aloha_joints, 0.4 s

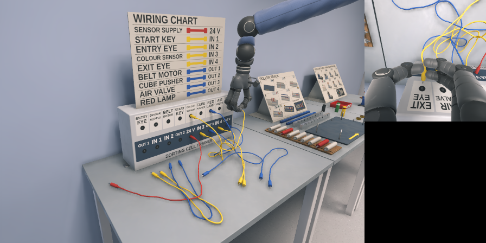R joints 87 70 -107 97 -69 -5 42, 686 -600 176, 5 -1 -100, 27 96 0, 0, tips 0 -14 158, 15 5 160, -15 11 160. Torso joints 846. Base. Camera 294 329 493, 58 -74 -36, -79 -61 -1
[1.524, 1.221, -1.863, 1.691, -1.201, -0.094, 0.730, 0.00, 0.000, -0.014, 0.158, 0.015, 0.005, 0.160, -0.015, 0.011, 0.160, 0.846, 0.000, 0.000, 0.000]

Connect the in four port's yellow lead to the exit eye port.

[1.522, 1.218, -1.860, 1.681, -1.192, -0.098, 0.713, 0.00, 0.000, -0.011, 0.157, 0.015, 0.003, 0.158, -0.015, 0.008, 0.158, 0.846, 0.000, 0.000, 0.000]
